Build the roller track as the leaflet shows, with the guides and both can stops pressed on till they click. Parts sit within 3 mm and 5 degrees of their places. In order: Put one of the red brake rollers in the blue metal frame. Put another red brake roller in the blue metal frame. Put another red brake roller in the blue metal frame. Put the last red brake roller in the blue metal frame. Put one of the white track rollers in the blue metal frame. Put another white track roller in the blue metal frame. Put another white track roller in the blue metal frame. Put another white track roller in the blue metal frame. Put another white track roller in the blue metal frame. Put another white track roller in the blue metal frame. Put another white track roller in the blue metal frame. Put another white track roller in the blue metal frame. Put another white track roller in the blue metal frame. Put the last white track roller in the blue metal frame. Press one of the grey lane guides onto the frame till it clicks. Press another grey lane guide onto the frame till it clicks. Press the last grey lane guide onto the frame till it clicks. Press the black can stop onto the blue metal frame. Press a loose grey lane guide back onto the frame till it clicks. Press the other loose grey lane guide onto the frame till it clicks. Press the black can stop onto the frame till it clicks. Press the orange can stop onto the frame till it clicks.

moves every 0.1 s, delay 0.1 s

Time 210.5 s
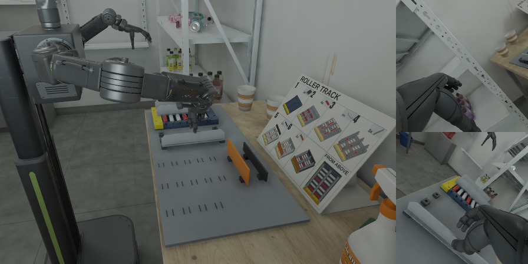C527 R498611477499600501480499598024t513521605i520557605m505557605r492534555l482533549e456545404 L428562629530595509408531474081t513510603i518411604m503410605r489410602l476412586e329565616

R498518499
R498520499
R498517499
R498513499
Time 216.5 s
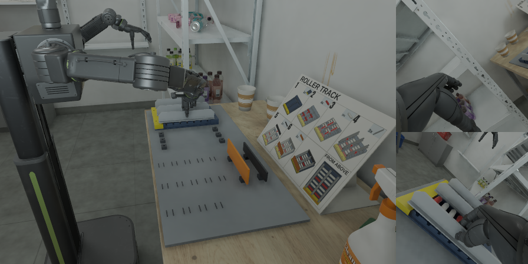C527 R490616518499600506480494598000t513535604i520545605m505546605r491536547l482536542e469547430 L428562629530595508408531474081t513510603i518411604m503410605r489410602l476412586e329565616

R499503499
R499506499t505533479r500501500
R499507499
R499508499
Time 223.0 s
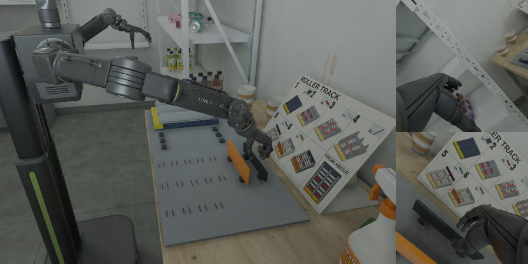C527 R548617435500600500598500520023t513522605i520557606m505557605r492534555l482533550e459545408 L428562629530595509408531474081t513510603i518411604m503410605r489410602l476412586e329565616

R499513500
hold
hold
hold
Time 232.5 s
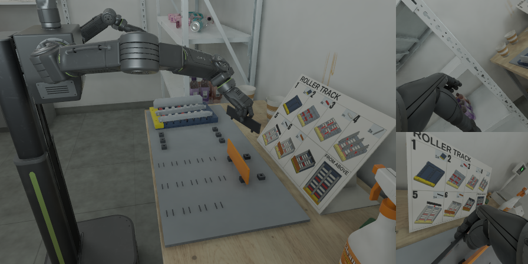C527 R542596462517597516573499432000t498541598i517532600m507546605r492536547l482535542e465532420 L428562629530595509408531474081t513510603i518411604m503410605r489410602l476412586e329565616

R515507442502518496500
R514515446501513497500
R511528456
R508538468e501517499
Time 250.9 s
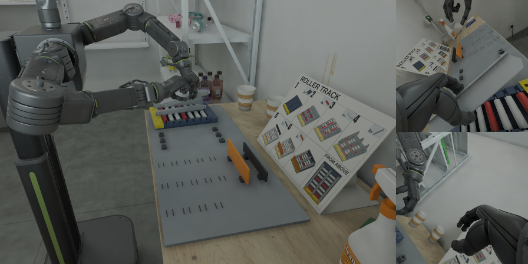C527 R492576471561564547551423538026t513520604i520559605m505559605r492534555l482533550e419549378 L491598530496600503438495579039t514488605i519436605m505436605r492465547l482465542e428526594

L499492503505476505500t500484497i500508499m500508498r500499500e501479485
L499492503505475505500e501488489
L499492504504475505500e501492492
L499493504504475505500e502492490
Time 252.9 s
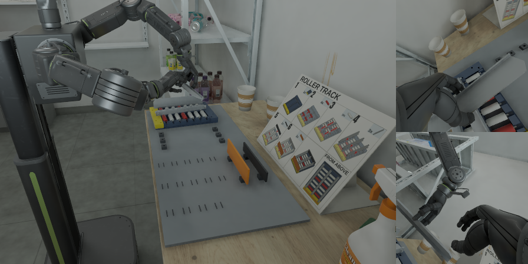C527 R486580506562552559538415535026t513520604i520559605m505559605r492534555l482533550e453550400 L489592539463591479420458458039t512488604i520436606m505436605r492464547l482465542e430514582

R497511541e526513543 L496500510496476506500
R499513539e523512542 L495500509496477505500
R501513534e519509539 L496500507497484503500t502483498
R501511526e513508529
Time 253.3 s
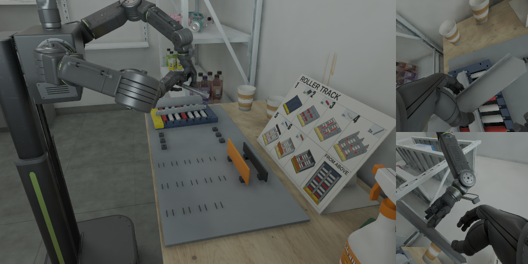C527 R486583519561550561536413535026t513520604i520559605m505559605r492534555l482533550e462554414 L488592541465587465436451441039t512488604i520436606m505436605r492464547l482465542e430514584

R500507516
R499503508
L499499499500499500500
hold
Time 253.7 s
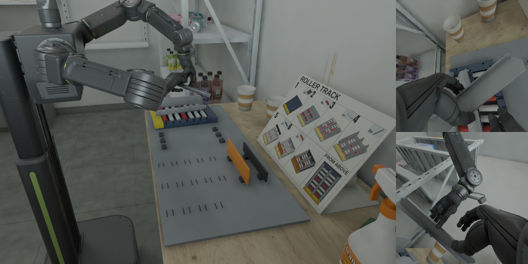C527 R486586525561550562536413535026t513520604i520559605m505559605r492534555l482533550e465556421 L488592542466586463440450438039t513488605i520436606m505436605r492464547l482465542e429514584

hold
hold
R502502504501500500500
R505505507502500500500
R509508512
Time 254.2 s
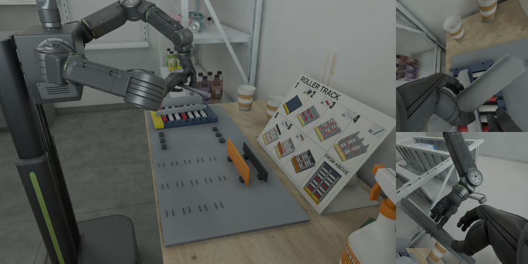C527 R486586525561549562536413534026t513520604i520559605m505559605r492534555l482533550e466556422 L488592542466586463440450438039t513488605i520436606m505436605r492464547l482465542e430514584

R511510514502501500500
R511511515
R511511514 Lt500484497
R509508512
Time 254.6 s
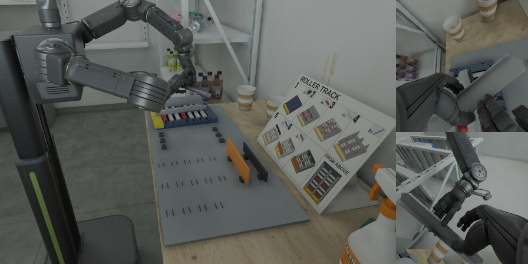C527 R490589529562548562536412532026t513520604i520559605m505559605r492534555l482533550e467559426 L488592542466586463440450438039t513488605i520436606m505436605r492464547l482465542e430514584

R508506510
R505504507e503499508 L498499500
R503502504
R501501502
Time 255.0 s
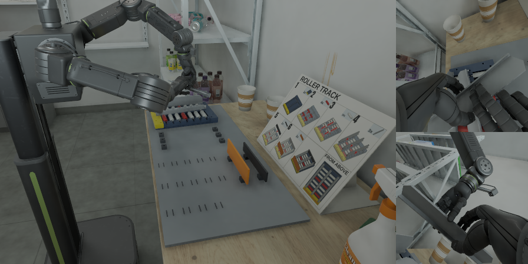C527 R493592533562548562536412532026t513520604i520559605m505559605r492534555l482533550e468561429 L488592542466586463440450438039t513488605i520436606m505436605r492464547l482465542e430514584

hold
hold
hold
Rt500506500i500495500m500495500
hold
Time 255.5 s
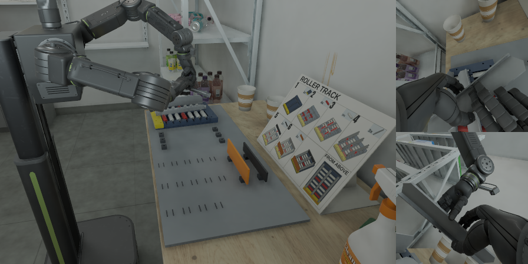C527 R494592533562548562536412532024t513521604i520557605m505558605r492534555l482533550e468560430 L488592542466586463440450438039t513488605i520436606m505436605r492464547l482465542e430514584

Rt500505500i500495500m500495500
Rt500504500i500495500m500495500
Rt500504500i500495500m500495500
Rt500504500i500495500m500495500
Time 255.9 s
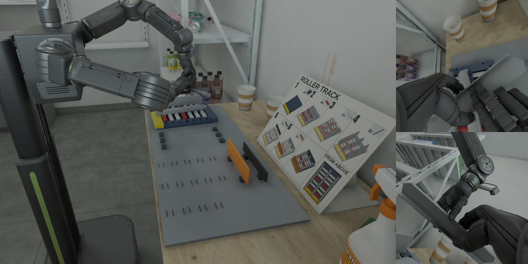C527 R494592533562548562536412532011t513527605i520551605m505551605r492534555l482533550e468560430 L488592542466586463440450438039t513488605i520436606m505436605r492464547l482465542e430514584

Rt500504500i500495500m500495500
Rt500504500i500495500m500495500
Rt500505500i500494500m500495500
Rt500505500i500497500m500495500
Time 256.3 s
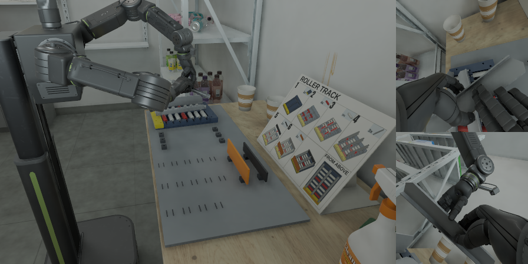C527 R494592533562548562536412532002t513531605i521546606m505545606r492534555l482533550e468560430 L488592542466586463440450438039t513488605i520436606m505436605r492464547l482465542e430514584

Rt501508497i498495498m500497498
Rt502523489i496488494m499490493r500500498l501500498
Rt505535479i495484491m498485490
Rt506537477i496483490m498485490r500500498
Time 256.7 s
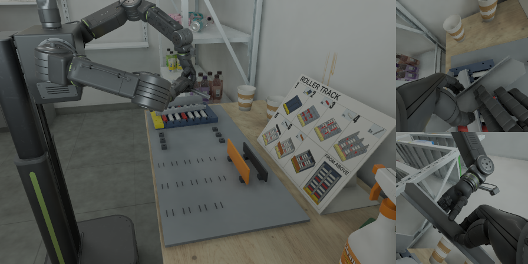C527 R494592533562548562536412532000t513533604i520544606m506543604r492534554l482533548e468560430 L488592542466586463440450438039t513488605i520436606m505436605r492464547l482465542e430514584

Rt506538477i494480489m498483490r500500498l500500498
Rt505537477r500500498
Rr500500498l500500498
Rm498482489r500500498l500500498
Lt500488498i499506499m501506499
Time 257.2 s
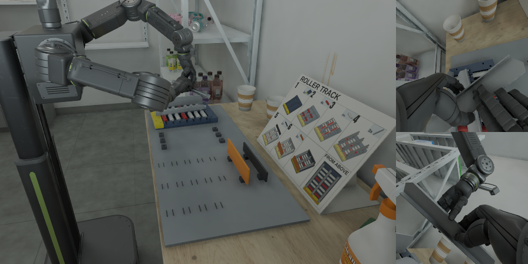C527 R494592533562548562536412532000t513534604i521544606m505544605r492534551l482533546e468560430 L488592542466586463440450438039t513488605i520436606m505436605r492464547l482465542e430514584

Rr500500498l500501498 Lt500496500i500502500m500502500
Lt500501500i500499500m500499500
Rr500501498 Lt500501500i500499500
Lt500501500i500498500m500498500
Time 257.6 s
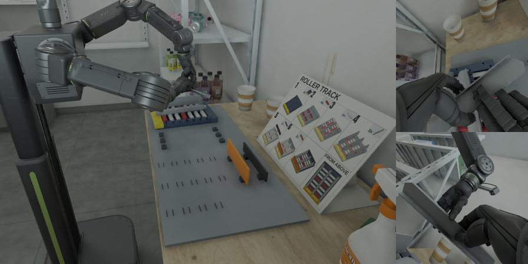C527 R494592533562548562536412532000t513534604i521544606m506544605r492534549l482534544e468560430 L488592542466586463440450438043t513490605i520435606m505435606r492464547l482465542e430514584

Lt500502500i500498500m500498500
Lt500505500i500494500m500494500r500501501l500500501
Rm498481488r499501499l500501499 Lt500509500i500489500m500489500r500500503l501502502
Lt500507500r500502505l500501503
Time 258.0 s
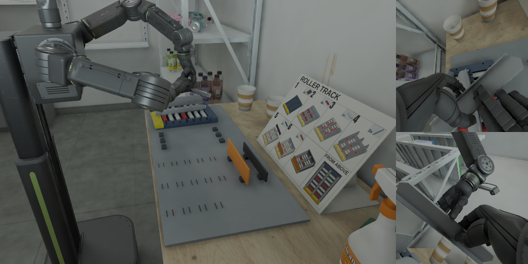C527 R494592533562548562536412532000t512534604i521543606m506544606r492535548l482534544e468560430 L488592542466586463440450438051t513493605i520430606m505430606r492464548l481465543e430514584

Lm500495499r500501503l501502503
Lr500502503l500501504
Lr500501503
L499499501l500500502
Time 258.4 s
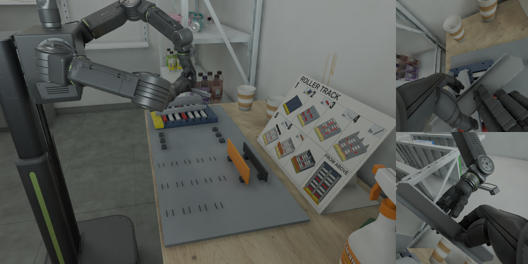C527 R494592533562548562536412532000t512534604i521543606m505544606r491536547l482535543e468560430 L488592542466586463440450438063t513499605i520423606m505423605r492466552l482467547e430514584

L501493503r500500502l501500501
L503485507l501500501
L505475514l500500501e495493503
L504468520500501500500e491490506
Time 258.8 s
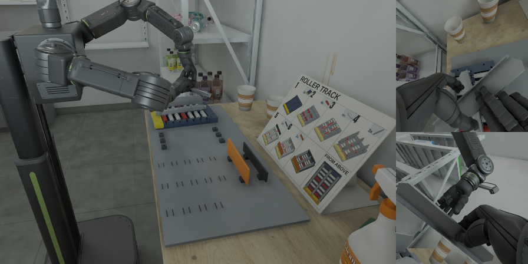C527 R494592533562548562536412532000t512534604i521543606m505544606r491536547l482535543e468560430 L489588543466586463440450438064t513499605i520423606m505423605r492466555l482468549e429513585

L499469525502506498500l500500501
L493475526504511496500
Rt507536477 L488481524506517493500
L486487521507521492500
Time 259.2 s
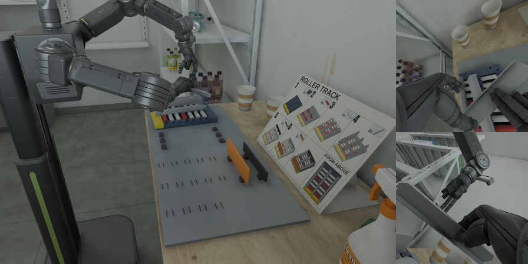C527 R494592533562548562536412532000t512534604i521543606m505544606r491536547l482535543e468560430 L489580551466588467434453441064t513499605i520423606m505423605r492466555l482468550e425510588

L485489519508523490500
R499499500 L485490518507524490500
L485491519506524489500e476502528
L484491519506524489500e474505530
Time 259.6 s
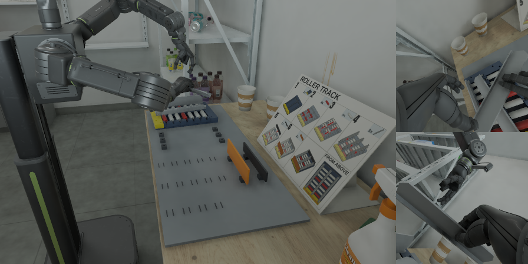C527 R494592533562548562536412532000t512534604i521543606m505544606r491536547l482535543e468560430 L485577558470594483417465457064t513499605i520423606m505423605r492466555l482468550e418507595

L484491519505524488500e472506531
L484491519504524488500e470506529
L484491519503524488500
L483492519502523488500
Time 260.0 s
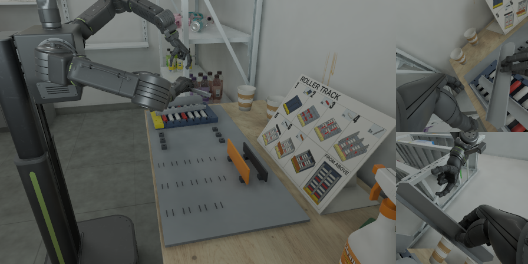C527 R494592533562548562536412532000t512534604i521543606m505544606r491536547l482535543e468560430 L480574565480598495404479480064t513499605i520423606m505423605r492466555l482468550e408508605

L484492519501523488500
L484492519501524488500
L484492520500524488500e463530531
L484491520499524488500
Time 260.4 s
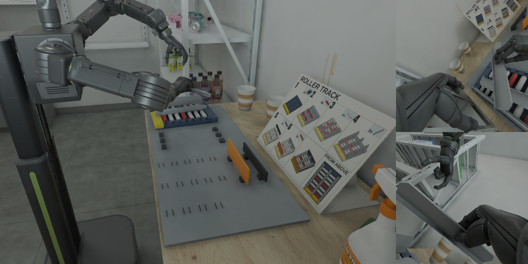C527 R494592533562548562536412532000t512534604i521543606m505544606r491536547l482535543e468560430 L476571572495600500401495510064t513499605i520423606m505423605r492466555l482468550e393514617

L484492520498523488500
L486492519497520489500
L490495513498514492500
hold
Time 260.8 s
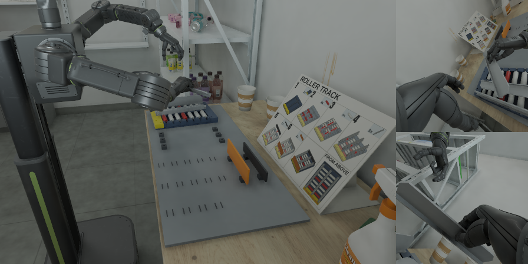C527 R494592534562548562536412532000t512534604i521543606m505544606r491536547l482535543e468560430 L472569578507600497406507532064t513499605i520423606m505423605r492466555l482468550e382524624

hold
hold
hold
hold
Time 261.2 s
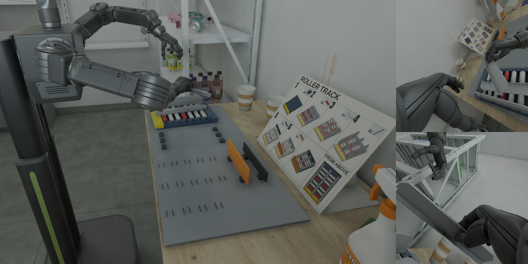C527 R494592534562548562536412532000t512534604i521543606m505544606r491536547l482535543e468560430 L472569579508600497406509534064t513499605i520423606m505423605r492466555l482468550e381525625

Rt508536477i493479489m498481487
hold
L499499497
hold
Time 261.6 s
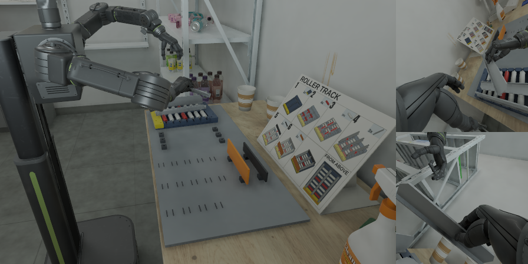C527 R494592534562548562536412532000t513533604i520543606m506544605r491536547l482535543e468560430 L471569579508600497406509534064t513499605i520423606m505423605r492466555l482468550e381525625

hold
hold
L498499499
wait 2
R500499496496494504500 L499499499
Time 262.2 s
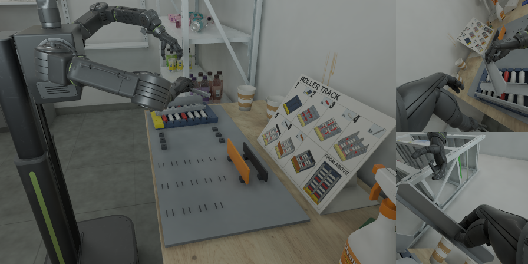C527 R494592534562548562536412532000t513533604i520543606m506544605r491536547l482535543e468560430 L471569578508600497406509534064t513499605i520423606m505423605r492466555l482468550e381525625

R501500494492488507500
R502500491489484509500
R502500490487483510500
R502500490486482510500
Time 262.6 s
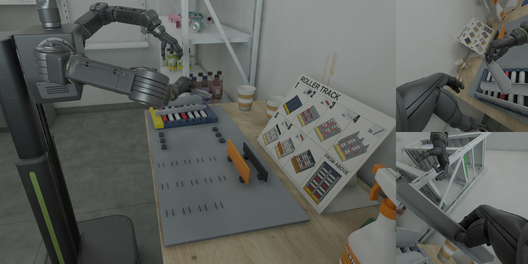C527 R494593532550557565537418544000t513533604i520543606m506544605r491536547l482535543e467556426 L471569578508600497406509534064t513499605i520423606m505423605r492466555l482468550e381525625

R502500491485482510500e497469486
R502501492484482509500
R503501492484482508500
R503501492484482507500
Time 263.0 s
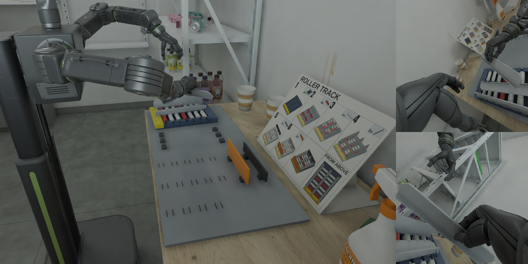C527 R494594530531572562534431564000t513533604i520543606m506544605r491536547l482535543e466547421 L471569578508600497406509534064t513499605i520423606m505423605r492466555l482468550e381525625

R503501492484482506500
R502502493483482505500
R502503494483482504500
R501504495482482503500
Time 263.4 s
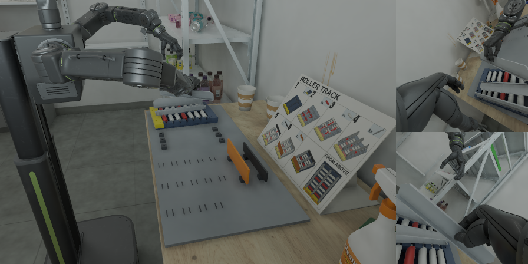C527 R495595527514584552524446581000t513533604i520543606m506544605r491536547l482535543e466541420 L471569578508600497406509534064t513499605i520423606m505423605r492466555l482468550e381525625

R501504495483482502500
R501504496483482501500
R501505496483482500500
R500505497482482500500
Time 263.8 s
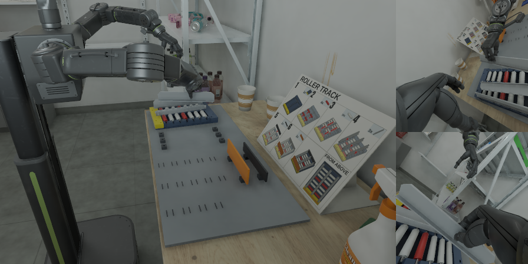C527 R495598525502594534505465594000t514533604i520543606m506544605r491536547l482535543e467538425 L471569578508600497406509534064t513499605i520423606m505423605r492466555l482468550e381525625

R500506497482482499500
R500506498482482498500
R499509498484483497500
R499519498488488497500
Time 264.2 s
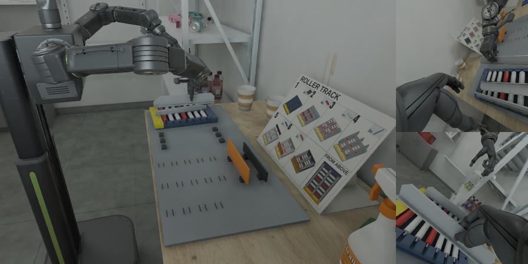C527 R496600524498598518487482598000t514533604i520543606m506544605r491536547l482535543e469536431 L471569578508600497406509534064t513499605i520423606m505423605r492466555l482468550e381525625

R499529497
R499531497497497499500
R499527497
R499516498
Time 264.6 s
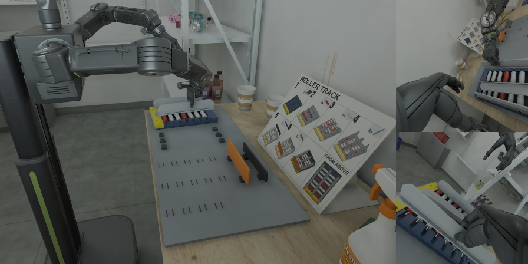C527 R496608523499600509479491597000t514533604i520543606m506544605r491536547l482535543e471538437 L471569579508600497406509534064t513499605i520423606m505423605r492466555l482468550e381525625

R499508499
hold
hold
hold
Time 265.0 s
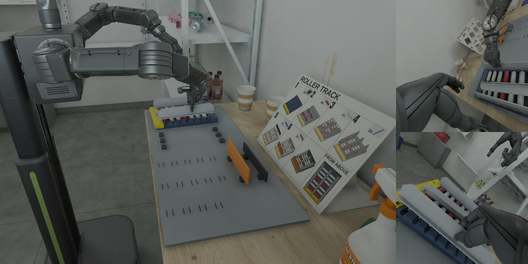C527 R496612523499600509478491597000t514533604i520543606m506544605r491536547l482535543e471541437 L471569578508600497406509534064t513499605i520423606m505423605r492466555l482468550e381525625

hold
hold
R499499498
R499498498
Rt505536477i494479488m498482488
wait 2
R499500499500499501500
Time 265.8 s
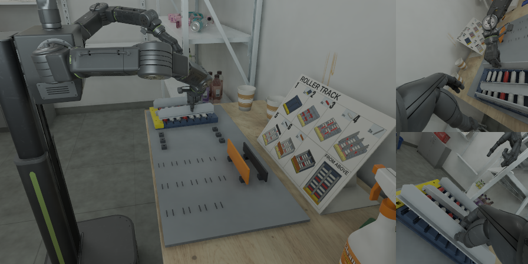C527 R496611523499600509478491597000t513534604i520544606m505544605r491536547l482535543e471541437 L471569578508600497406509534064t513499605i520423606m505423605r492466555l482468550e381525625

R499501498500498502500
R499503498500497503500
R499503499500496503500
R500503499
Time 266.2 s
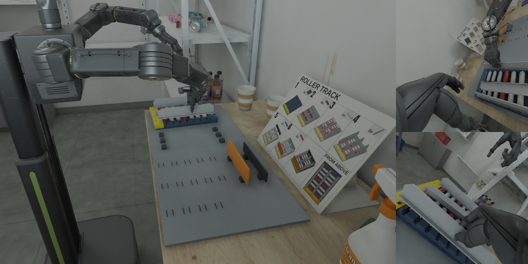C527 R496612523497600509477490597000t513534604i520544606m505544605r491536547l482535543e471542438 L471569578508600497406509534064t513499605i520423606m505423605r492466555l482468550e381525625

R499503499
hold
hold
hold
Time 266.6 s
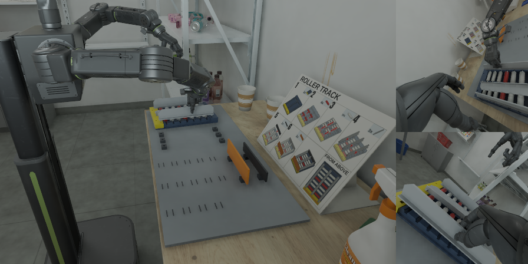C527 R496613523495599509475490596000t513534604i520544606m505544605r491536547l482535543e471544438 L471569578508600497406509534064t513499605i520423606m505423605r492466555l482468550e381525625

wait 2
R499501499500499500500
R499502499501498501500
R499503499
R499503499
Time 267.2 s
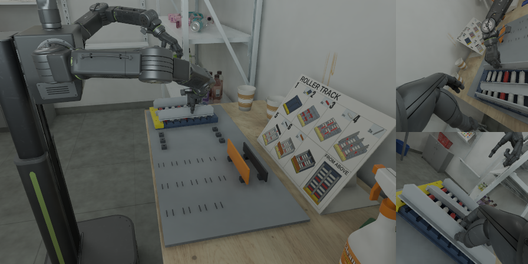C527 R496614523494599509473489596000t513534604i520544606m505544605r491536547l482535543e471544438 L471569578508600497406509534064t513499605i520423606m505423605r492466555l482468550e381525625

R499504499500499500500
R499504499t505536478
R499504499
R499504499
